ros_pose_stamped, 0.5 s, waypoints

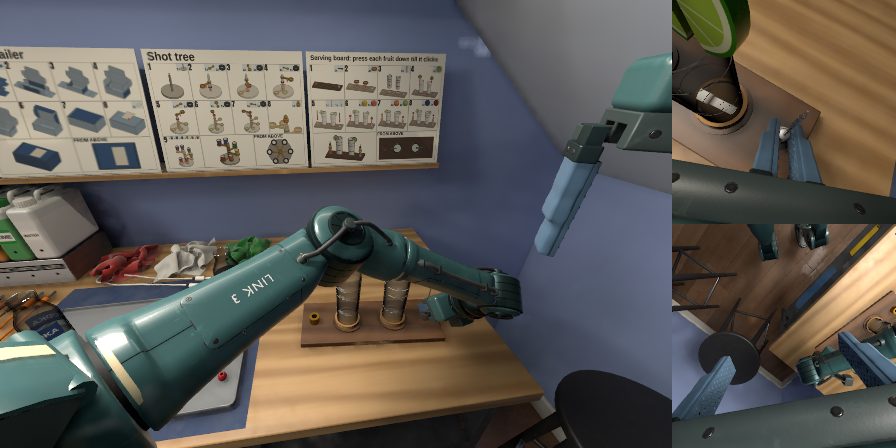R 337 -101 406, 0 0 -100, 0 100 0, 110. L 592 30 51, 43 49 -76, 75 -67 0, 11. Base. Head 26 29. Camera 111 39 510, 79 38 -48, 43 -90 0
right_pose: {position: {x: 0.3375, y: -0.1010, z: 0.4060}, orientation: {x: 0.000, y: 1.000, z: 0.001, w: 0.000}}
right_gripper: {position: 0.1100}
left_pose: {position: {x: 0.5922, y: 0.0301, z: 0.0513}, orientation: {x: -0.857, y: -0.383, z: -0.315, w: 0.143}}
left_gripper: {position: 0.0107}
base: {forward: 0.0000, left: 0.0000, turn_left: 0.000}
head: {pan: 0.450, tilt: 0.499}

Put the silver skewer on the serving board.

right_pose: {position: {x: 0.3375, y: -0.1009, z: 0.4060}, orientation: {x: 0.000, y: 1.000, z: 0.001, w: 0.000}}
left_pose: {position: {x: 0.5922, y: 0.0302, z: 0.0511}, orientation: {x: -0.857, y: -0.383, z: -0.314, w: 0.142}}
left_gripper: {position: 0.0257}
